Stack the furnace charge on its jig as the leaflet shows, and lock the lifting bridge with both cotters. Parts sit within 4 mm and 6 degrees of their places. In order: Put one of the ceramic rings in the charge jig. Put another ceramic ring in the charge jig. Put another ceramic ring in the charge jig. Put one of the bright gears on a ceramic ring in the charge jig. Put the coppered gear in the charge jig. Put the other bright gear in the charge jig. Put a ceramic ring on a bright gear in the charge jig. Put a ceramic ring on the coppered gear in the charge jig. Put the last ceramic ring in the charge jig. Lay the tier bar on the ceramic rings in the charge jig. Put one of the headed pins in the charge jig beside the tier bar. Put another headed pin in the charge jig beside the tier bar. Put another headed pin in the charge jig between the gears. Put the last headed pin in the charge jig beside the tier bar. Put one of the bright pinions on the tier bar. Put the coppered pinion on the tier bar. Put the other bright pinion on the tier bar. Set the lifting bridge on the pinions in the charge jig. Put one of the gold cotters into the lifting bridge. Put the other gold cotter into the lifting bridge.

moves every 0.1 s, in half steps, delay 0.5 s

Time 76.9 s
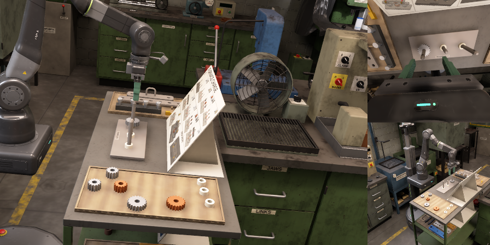C523 R474641623500600500505500400071e394536611

R514500450500504500500
R519500432500504500500
R524500419501504498500
R524498411501504498500
R523494408500504500500
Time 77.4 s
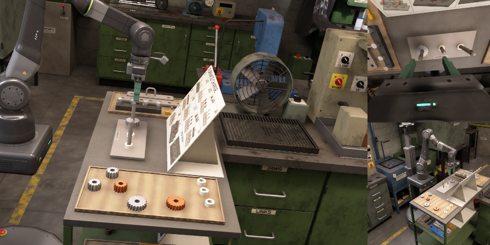C523 R475641619500600500504500400071e395536610

R525496409498506499500
R526502407498506499500
R527504405498504499500
R527506405500504500500
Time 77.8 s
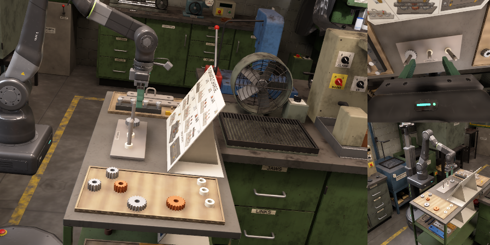C523 R480641602500600501501501400071e399537606

R530512409500504500500
R535520413498504499500
R540524415498504499500
R541524417498504499500
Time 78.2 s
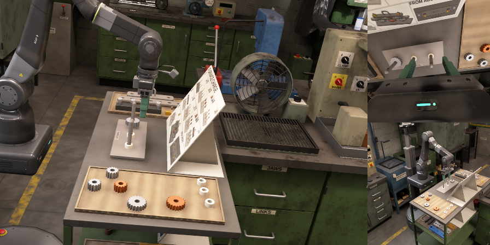C523 R486641582500600500497500400071e406539600

R539522418498504499500
R536522420498504499500
R535522417
R536524415500504500500
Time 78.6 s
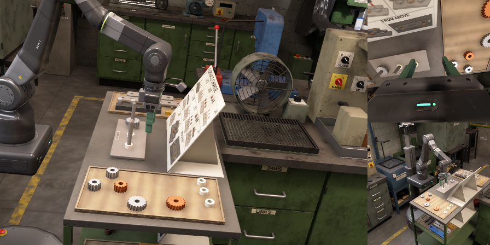C523 R494645562500600501494501400071e417544592

R536526415
R535526417499504497500
R534526419
R534526421498504499500
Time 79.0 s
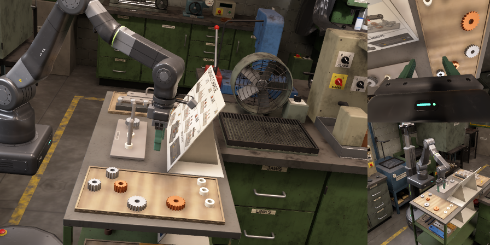C523 R502651543500600500492500400071e428553583

R529528432
R524530447
R516530461500502500500
R512530474
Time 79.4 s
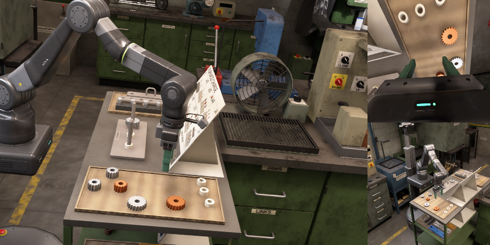C523 R511657525500600500489501401071e438564572

R507526486
R501522496499500497500
R498514499
R497508501
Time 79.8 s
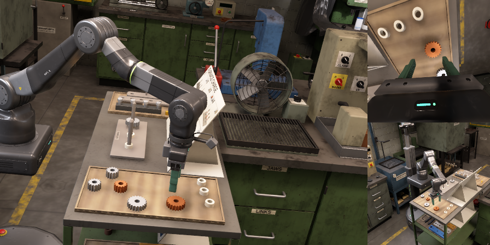C523 R516664512499600501487500401071e445575564

hold
hold
hold
hold
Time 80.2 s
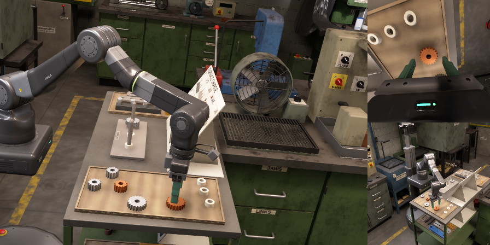C523 R517669509500600500487500401071e447579562

R499498504
R498496506
hold
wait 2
R499504502
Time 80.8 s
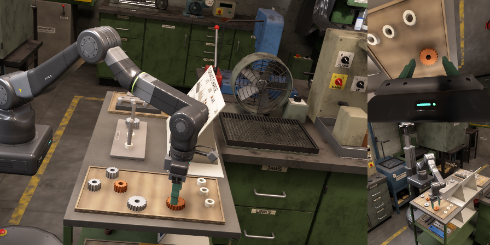C523 R518669509500600500487500401071e447579562

R499508502
R500514500
R502518501
R499520502
R497516501
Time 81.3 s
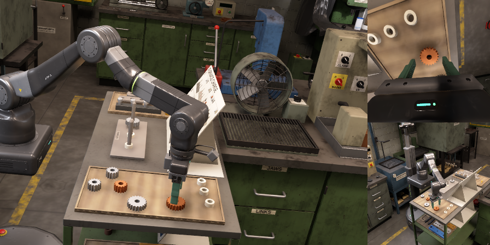C523 R518669510500600500487500401071e447579562

R497510501
R497506501
hold
hold
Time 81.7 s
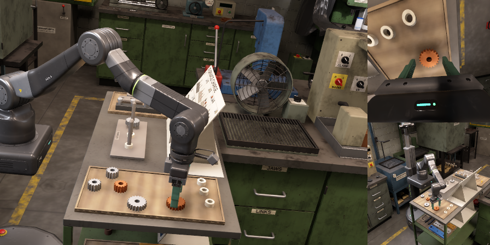C523 R518673510500600500487500401071e449581562

R499498502500500500475
hold
hold
hold
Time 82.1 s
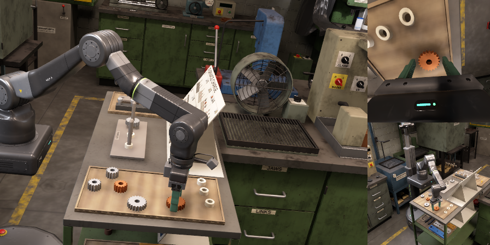C523 R518676510500600500487500401071e449581561

hold
hold
hold
hold
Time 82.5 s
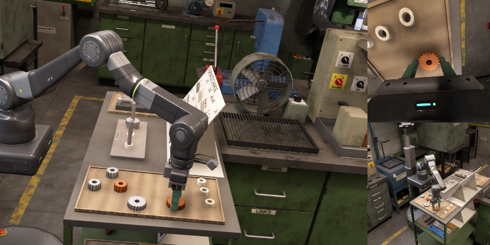C523 R518676510500600500487500401054e449582561

R499492504
R499486504
R499474504
R497464503
R491456514
R481452527
R477452545500498500500
R474456559500496500500
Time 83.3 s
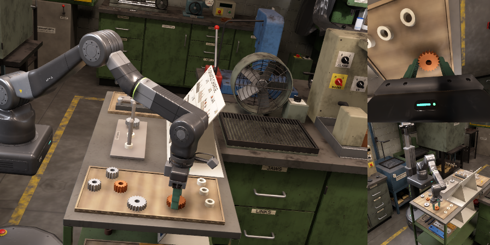C523 R518674510500600500487500401054e449581562

R466458575500496500500
R460460585500496500500
R458460591500494500500
R458462591499494502500
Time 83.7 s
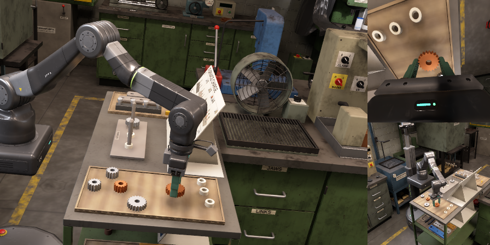C523 R515664515500600500488500401054e444572566

R459464587499496502500
R462464586502496501500
R461466588502494501500
R458466591500494500500
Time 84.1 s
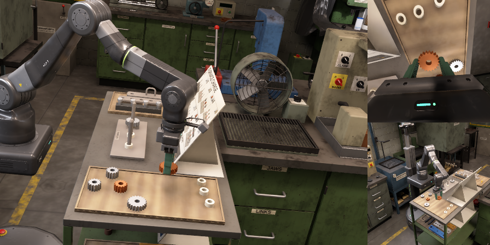C523 R508656533501600500491500400054e434559577

R457466593500494500500
R458466591
R458474589502496501500
R459480587
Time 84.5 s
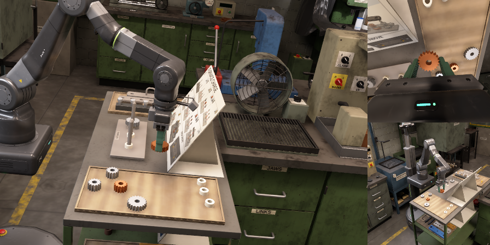C523 R499649552500600500495500400054e424549587

R457488587500498500500
R455494588500498500500
R455504588
R457510587502496501500
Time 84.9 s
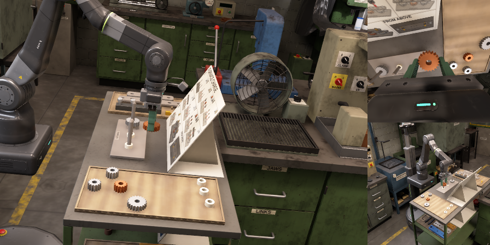C523 R490643572500600500499500400054e411542597

R463516576
R471520562500496500500
R478528543500494500500
R484530526
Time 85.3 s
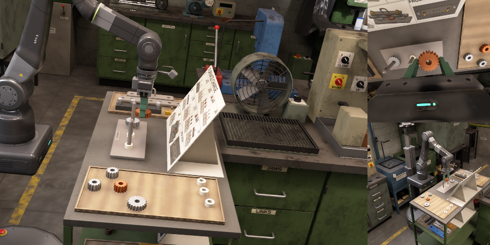C523 R481642591500600500500500400054e401538603

R491526512502498501500
R494518504
R498512499
R496506499
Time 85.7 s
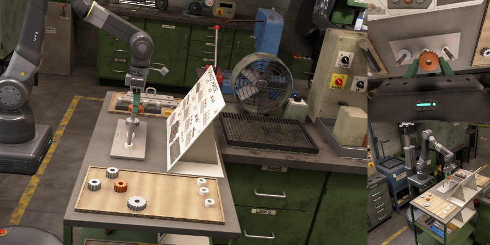C523 R475647605500600499504499400054e398537607

R496502499
hold
hold
hold
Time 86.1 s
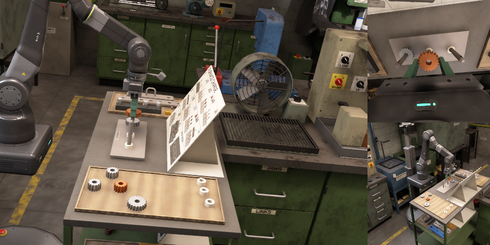C523 R474652607500600500505500400054e400537608

hold
R499498497
hold
R499498497
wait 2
R497498501
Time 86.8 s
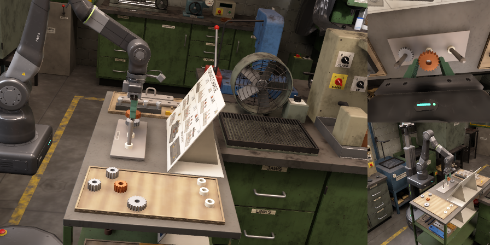C523 R474653607500600500505500400054e400537608

R497500501
R496504500
R496508500
R496510500
R497510501
R497512501
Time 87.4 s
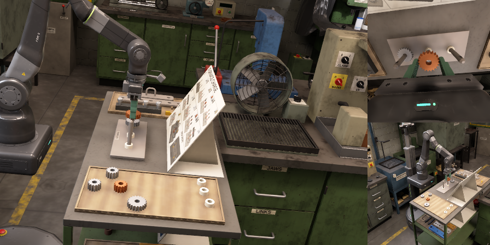C523 R474653607500600500504500400054e400537608

R496512500
R496516500
R498524499
R500530500
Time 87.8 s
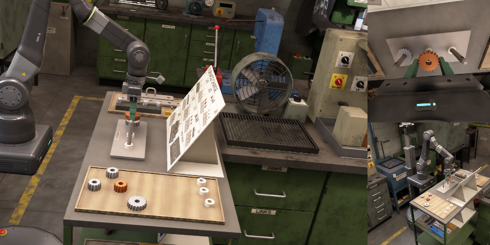C523 R473655607500600500505500400054e402538608

R498534499
R497534501
R497530501
R498522499
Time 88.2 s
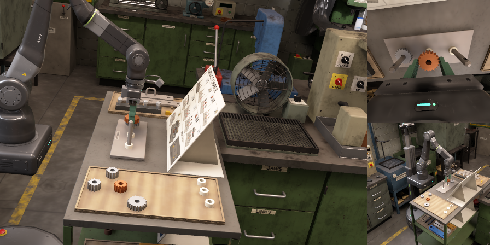C523 R473659607500600500505500400054e404539609

R498516499
R498510499
R498504499
hold
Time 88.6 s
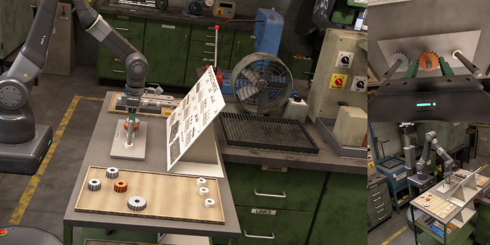C523 R473667607500600500505500400054e410541610

hold
hold
R498502499500500500515
hold
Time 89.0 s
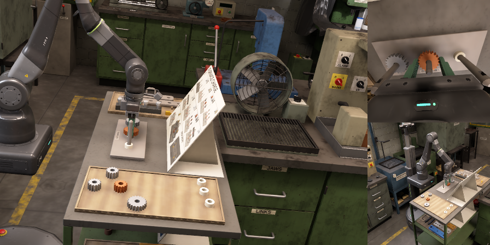C523 R473670607500600500505500400054e412542611

hold
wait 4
R496492499
R496482499
R498468499
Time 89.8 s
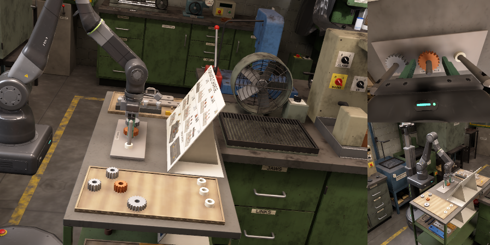C523 R473671607500600500505500400069e412542611

R499454502
R497440501
R498430499
R500426494
R502430488
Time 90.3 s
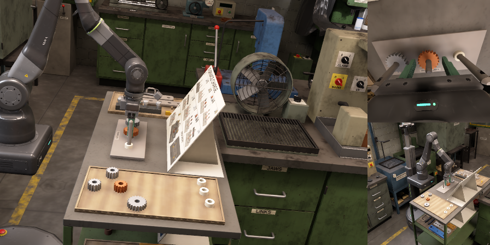C523 R473668607500600500505500400069e409541610

R503440486
R503454486
R502470488
R506482489
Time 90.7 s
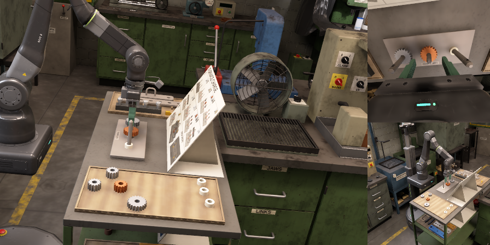C523 R473655607500600500505500400069e399537608

R503490492
hold
hold
hold
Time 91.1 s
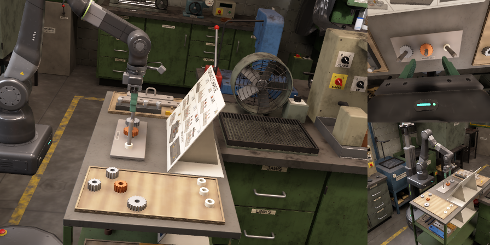C523 R474643604500600500505500400069e394536606

R501500492
R501502479
R503502463500502500500
R505502446500506500500
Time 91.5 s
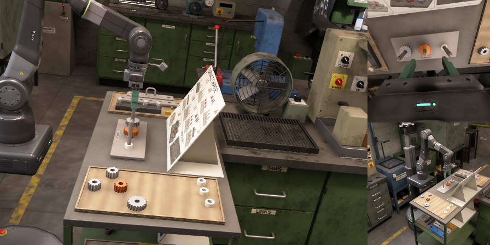C523 R474641603500600500505500400069e394536606

R508500433498508499500
R510500421498508499500
R513502413500508500500
R514504409500506500500
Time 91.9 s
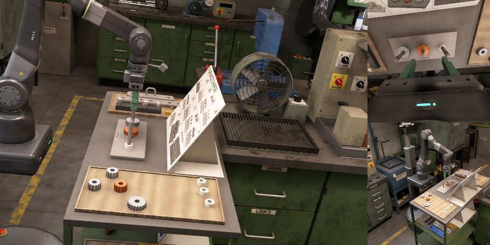C523 R475642598500600500504500400069e395536605

R516508410498506499500
R517514408498506499500
R515518407500506500500
R514520409500506500500
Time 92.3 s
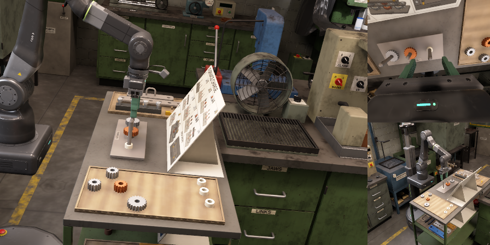C523 R477642581500600500498500400069e399537600

R513524409498504499500
R512526411498504499500
R512528411498504499500
R512528411498504499500
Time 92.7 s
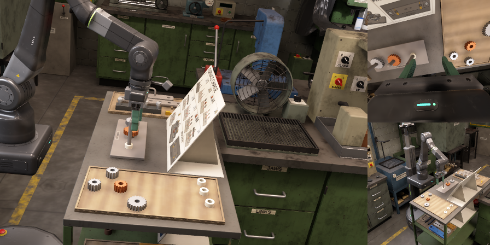C523 R481645561500600501494501400069e407540593

R510528410498504499500
R510526410498504499500
R511526406500504500500
R513526407500504500500
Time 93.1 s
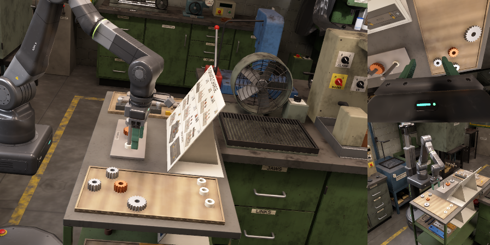C523 R484651541500600500490500400069e416545583

R513526419498504499500
R511526436499504497500
R507526453
R503528469498502499504
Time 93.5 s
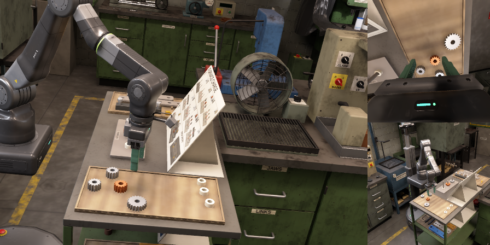C523 R487657520500600501487500401069e424553571

R503528486
R501524496
R497516501
R497508503500500500497
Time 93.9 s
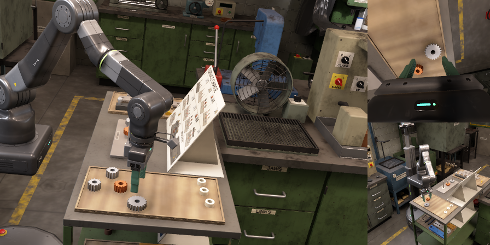C523 R490664505500600501485501401069e430561562

R499502502
hold
hold
hold
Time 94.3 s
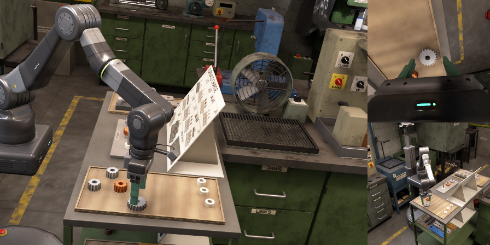C523 R490669503500600500484500401073e432564560

hold
hold
hold
R497498503
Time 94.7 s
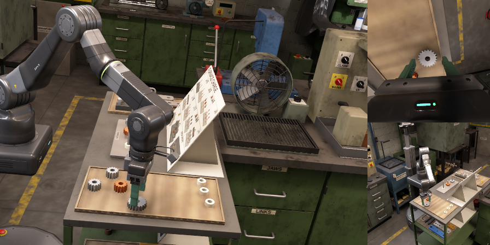C523 R490670503500600500484500401070e433565559

R498498506
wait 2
R497496501
hold
R497498501
R499502504
R498506506
R498512506
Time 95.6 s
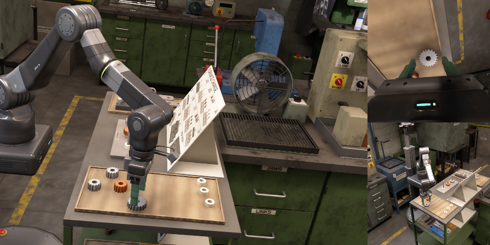C523 R490670503500600500484500401070e432564560

R499516504
R497516501
R497514501
R497510501
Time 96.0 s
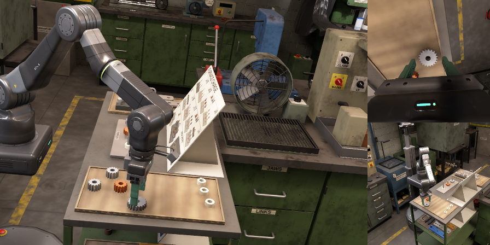C523 R490670503500600500484500401070e433565560

R497506503
hold
hold
R499498502500500500475
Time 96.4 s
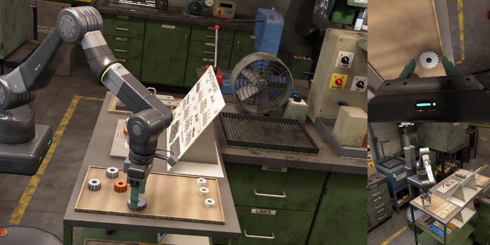C523 R490674504500600500484500401070e434566559

hold
hold
hold
hold
